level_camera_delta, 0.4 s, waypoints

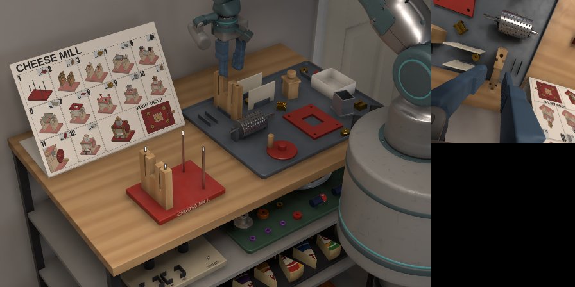R 33 1013 1730, 0 100 -1, -81 -1 -59, 32. Base. Camera 1165, 0 59 81, 100 -1 0

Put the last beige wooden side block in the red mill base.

R499507503501500500500 B500500500
